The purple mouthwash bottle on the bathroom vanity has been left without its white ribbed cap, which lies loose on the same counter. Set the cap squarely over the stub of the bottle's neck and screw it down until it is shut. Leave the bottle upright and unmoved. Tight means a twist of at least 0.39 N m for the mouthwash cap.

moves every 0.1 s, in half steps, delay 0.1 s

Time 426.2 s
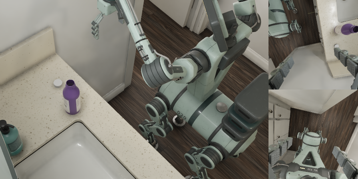C555 R562735563500600500571500570116e630712597 L503740486500600500429500429116e543718421

hold
L500500500500498500500
L497502499500496500500
L496502500500492500500
L493504499500488500500
L490504498500484500500
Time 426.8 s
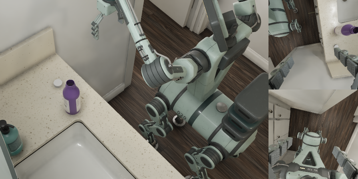C555 R562735563500600500571500570116e630712597 L502740485500600500432500427116e543718421

L489506496500480500500
L487508495500474500500
L484508494500472500500
L482508495500470500500
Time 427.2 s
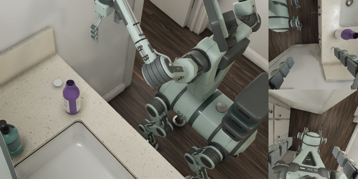C555 R562735563500600500571500570116e630712597 L499742485500600500444500417116e544717421

L480510496500466500500
L482510495500466500500
L482510495500466500500
L482510495499464503500
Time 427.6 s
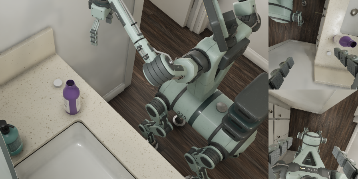C555 R562735563500600500571500570116e630712597 L495744483500600500466500406116e544716422

L482510495499464503500
L482510495500466500500
L480510496500466500500
L480510494500466500500
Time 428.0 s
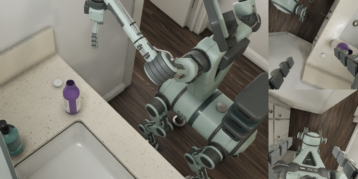C555 R562735563500600500571500570116e630712597 L491746482500600500493500400116e545715423

L482508495500466500500
L482510495500466500500
L480510496501464502500
L480510494501464502500e507488510
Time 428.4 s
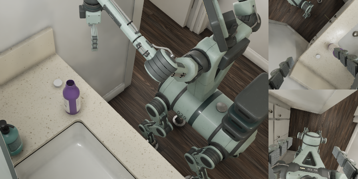C555 R562735563500600500571500570116e630712597 L487748481500600500520500402116e546713425

L481510493500466500500
L482510495500466500500e496498506
L482510495500466500500e487510500
L480510494500466500500e487510500
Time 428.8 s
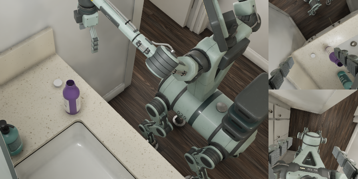C555 R562735563500600500571500570116e630712597 L482750479500600500546500411116e546712426

L482510495500466500500e494500505
L482510495498466501500e499494507
L482508495499464503500e494500505
L480510494500464500500e487510500
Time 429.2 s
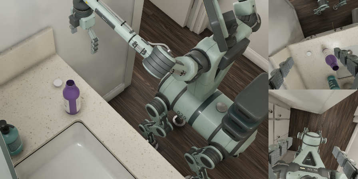C555 R562735563500600500571500570116e630712597 L478753478500600500568500427116e544712427

L480512494500466500500e487510500
L482510495500466500500
L482508495500466500500
L482508495501466502500
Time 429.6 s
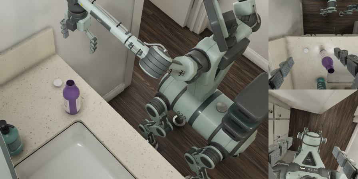C555 R562735563500600500571500570116e630712597 L474755476500600500586500449116e541714428

L482512495501466502500
L482510495500466500500e487510500
L482508495500468500500e482514499
L484510494500472500500
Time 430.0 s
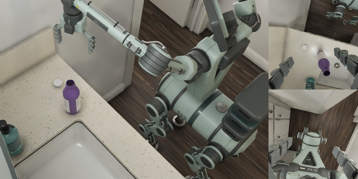C555 R562735563500600500571500570116e630712597 L470757475500600500596500473116e540714429

L488508497500476500500
L488506499500478500500
L490504498500482500500
L492504497500488500500
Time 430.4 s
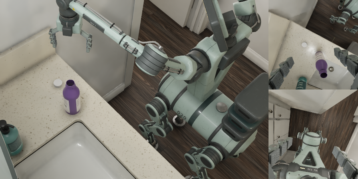C555 R562735563500600500571500570116e630712597 L467759474500600500600500493116e538714431

L495502498499492503500
hold
L500500500500500500500
hold
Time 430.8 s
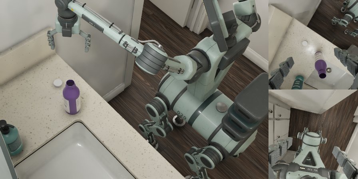C555 R562735563500600500571500570116e630712597 L466759474499600499600501500116e538714431

hold
L500500500500500500460
L497506499500498500460
L496512500500494500460
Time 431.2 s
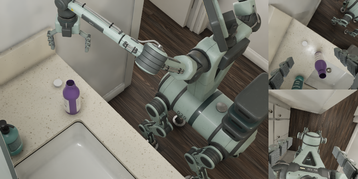C555 R562735563500600500571500570116e630712597 L466759474500600500600500500116e538714431

L493524499500490500500
L488532499500484500460
L486538498500482500460
L484542499500480500469
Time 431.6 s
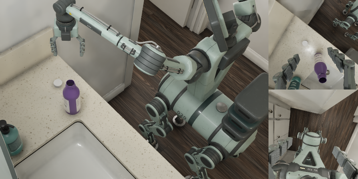C555 R562735563500600500571500570116e630712597 L464765473500600499600500510080e537715431

L484544499500478500500
L486546498500478500500
L486546498500480500500
L483546497501480502500
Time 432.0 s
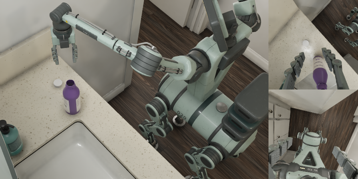C555 R562735563500600500571500570116e630712597 L461775473501600499597500526056e534717431

L483546497501478502500
L486546498500478500500
L486544498500480500500e489504510
L486544498500480500500
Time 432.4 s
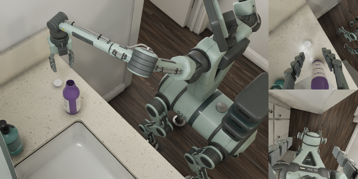C555 R562735563500600500571500570116e630712597 L457786472501600500591500541056e532719431

L486544498501478502500
L484546499501478502500
L484546499500480500500
L486544498500480500500
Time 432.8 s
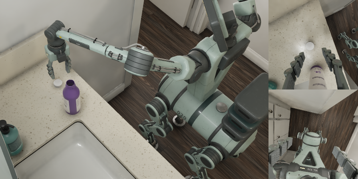C555 R562735563500600500571500570116e630712597 L454796472500600500583500556056e529721433

L486540498500482500500
L488534497501484502500
L490524498501488502500
L496514500500492500500
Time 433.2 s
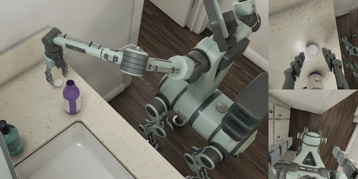C555 R562735563500600500571500570116e630712597 L451804471500600500575500566056e525724435

L498506501
hold
hold
L500500500
L500504500
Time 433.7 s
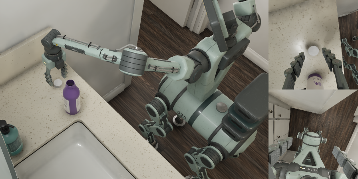C555 R562735563500600500571500570116e630712597 L451805471500600500573500568056e524725435

L500506500
L500508500
L500510500
L500512500
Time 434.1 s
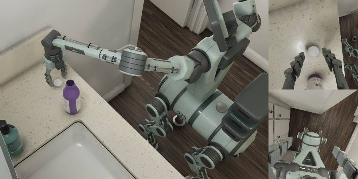C555 R562735563500600500571500570116e630712597 L451807472500600500573500568056e524725435

L502512499
L502512499
L500512500
L500512500
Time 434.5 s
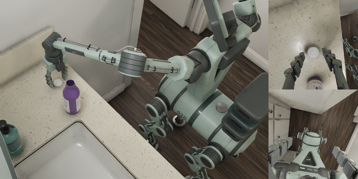C555 R562735563500600500571500570116e630712597 L451810471500600500573500568056e524726435

L500510500
L500510500
L500510500
L500508500
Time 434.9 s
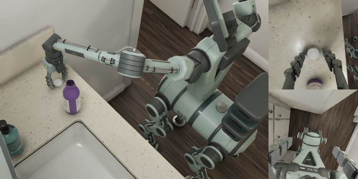C555 R562735563500600500571500570116e630712597 L451812471500600500573500568056e523727435

L500504500
hold
L500500500500500500460
L500500500500500500460
L500500500500500500460
hold
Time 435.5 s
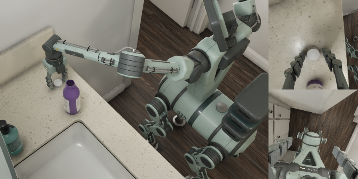C555 R562735563500600500571500570116e630712597 L451813471500600500573500568056e523727435

hold
L500500500500500500460
L500500500500500500463
hold
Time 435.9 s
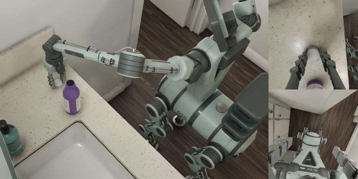C555 R562735563500600500571500570116e630712597 L451813471500600500573500568037e523727435

hold
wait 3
L500494500e503492505
L500486500
L500474500
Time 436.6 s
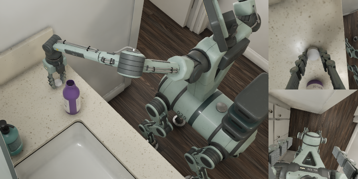C555 R562735563501600500571500570116e630712597 L451812471501600500573500568036e523726435

L500464500
L500454500
L502448499
L501446497
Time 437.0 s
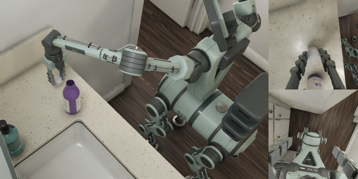C555 R562735563501600500571500570116e630712597 L451805471500600500573500568036e525724435

L501444497
L501444497
L503446497
L505446496e513480509
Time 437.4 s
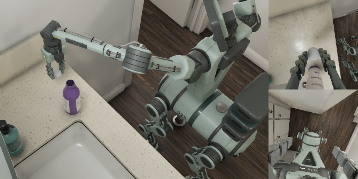C555 R562735563501600500571500570116e630712597 L451792471500600500573500568036e528721435

L504444494
L505446491
L506448489
L509450487
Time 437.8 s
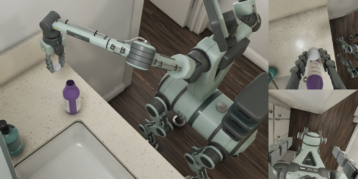C555 R562735563501600500571500570116e630712597 L452780469500600500573500568036e530717437

L510448484
L512452479
L516456473
L521466468
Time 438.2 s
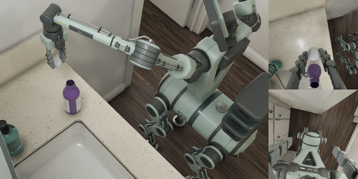C555 R562735563501600500571500570116e630712597 L455769466500600500573500568036e534715436

L523474465
L522484466
L518490467e521496484
L513496476
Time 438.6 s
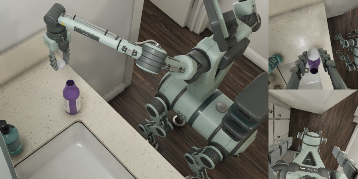C555 R562735563501600500571500570116e630712597 L459762458500600500573500568036e539714431

L510498484
hold
hold
hold
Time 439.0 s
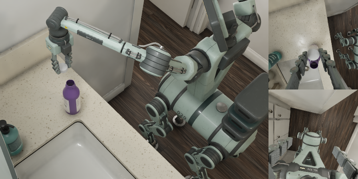C555 R562735563500600500571500570116e630712597 L462762454500600500573500568036e541714428

hold
L503500497
L507500490
L510500484
